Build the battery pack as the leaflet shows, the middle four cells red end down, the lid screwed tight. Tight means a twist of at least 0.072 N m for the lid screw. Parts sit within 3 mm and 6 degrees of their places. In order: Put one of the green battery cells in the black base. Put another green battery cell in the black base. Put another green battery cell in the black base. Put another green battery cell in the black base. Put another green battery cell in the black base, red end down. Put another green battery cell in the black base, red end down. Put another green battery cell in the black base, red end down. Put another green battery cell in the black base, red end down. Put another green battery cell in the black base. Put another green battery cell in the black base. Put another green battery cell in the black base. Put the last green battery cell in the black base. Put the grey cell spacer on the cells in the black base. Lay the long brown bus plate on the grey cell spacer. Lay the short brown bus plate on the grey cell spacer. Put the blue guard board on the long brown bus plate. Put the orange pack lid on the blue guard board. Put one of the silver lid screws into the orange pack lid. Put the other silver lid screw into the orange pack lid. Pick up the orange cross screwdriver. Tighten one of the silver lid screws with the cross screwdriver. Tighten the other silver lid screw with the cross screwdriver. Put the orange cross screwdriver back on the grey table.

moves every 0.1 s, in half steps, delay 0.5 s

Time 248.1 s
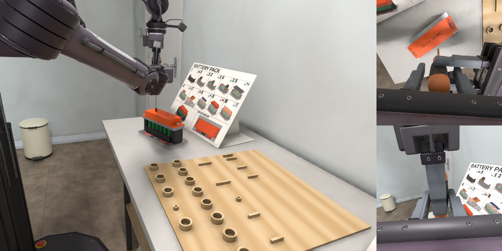C520 R472526474491500600600500509033e445493342 L472529472500600500509500400052e425433526

hold
hold
hold
hold
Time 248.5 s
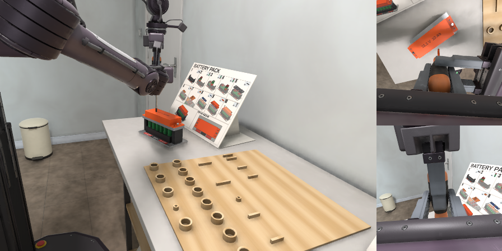C520 R472527474491500600600500509033e445493342 L472529472500600500509500400029e425433526

hold
hold
L496498500
hold
hold
R498498504500500500519
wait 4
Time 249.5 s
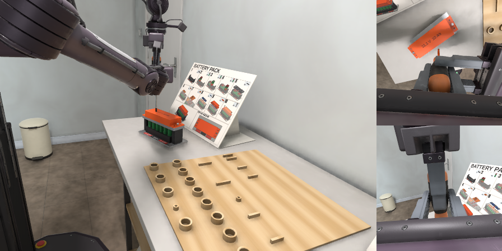C520 R472526474491500600600500509033e445493342 L472529472500600500509500400029e425433526

hold
R497500488
R500500466
R500500438
R495500409
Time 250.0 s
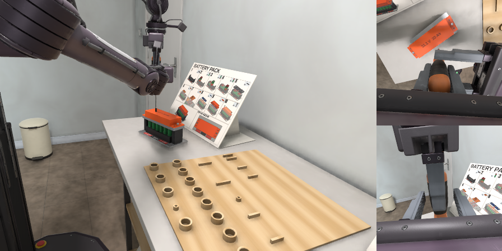C520 R472526475491499600600500509052e445493342 L472529472500600500509500400029e425433526

R469506406493494509500 L495496506500496500500
R429518430483482528500 L490492515500488500500
R414522459480476536500 L490492521500472498500
R428516480485480529500 L492494521500450498500
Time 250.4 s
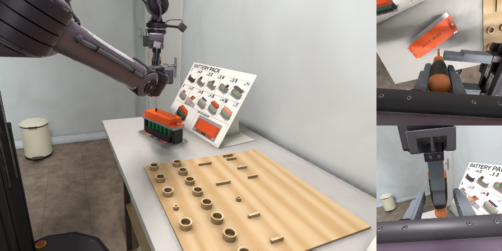C520 R472527469491500600600500509052e443492340 L472529472500600500509500400029e425433526

R454510493490488517500 L494498517500436500500e501512512
R480504498 L494498516500430502500e501512512
R494500499500496502500 L492498515500428500500e500514516
R496500500500498500500 L490498515500428500500e498516520
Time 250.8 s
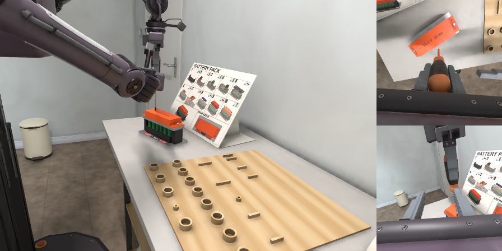C520 R462529451483506598598514516052e432484329 L471528473500600500516500401029e425433527

L488498519500428500500e495504514
L490498521500428500500e491494511
L490498523500428500500e492502515
L490498521500428500500e494508517
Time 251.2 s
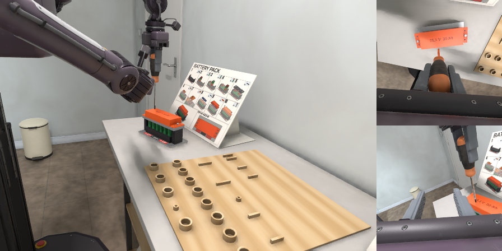C520 R455531450475509596594526522052e429483327 L471528477500600500561500420029e424435531

L490498521500428500500e491498511
R498498502 L492498519500428500500e491496509
L492498517500428500500e495506514
L490500517500428500500e497510514
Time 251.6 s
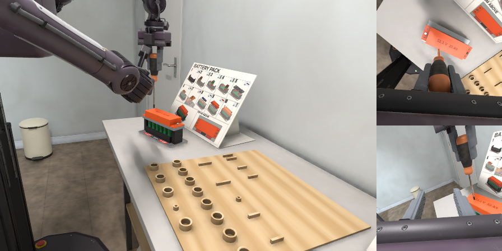C520 R455531450475509596594526522052e429483328 L469528481500600500593500464029e423436535

L490500517500430500500e493498507
L493500513500434500500e495498506
L493504513500448500500e497504508
L490514517500472500500
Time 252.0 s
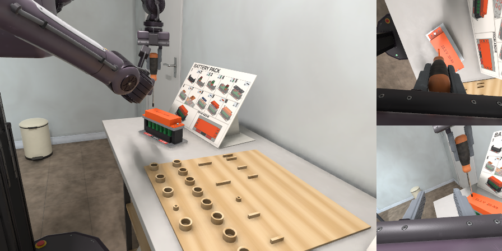C520 R455531450475509596594526522052e430483328 L468528485500600500598500519029e420436539

L492514515500488500500
L495506510
L498500504
hold
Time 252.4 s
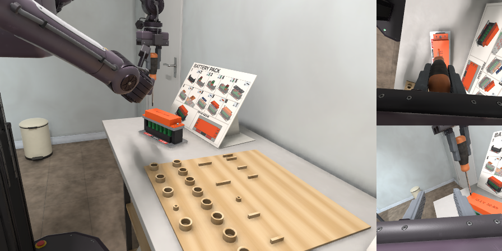C520 R455531450475509596594526522052e429483328 L467528488500600500576500565029e419436541

hold
hold
hold
R498498500
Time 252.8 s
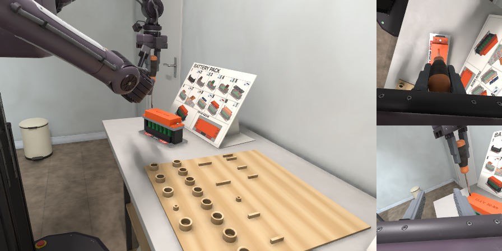C520 R455531450475509596594526522052e429483328 L466531491500600500570500571029e418438543

hold
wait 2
L484500514500500498500
L473502525
L473512525
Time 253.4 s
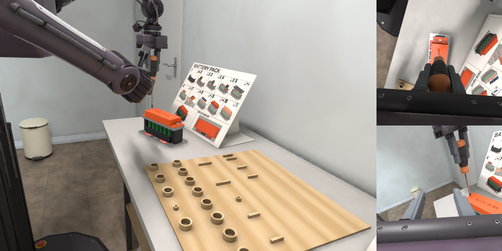C520 R455531449475509596594526522052e429483327 L466531491500600500570500571029e418438543

L482522518502500500500
L491524507
L498520500
L498516500
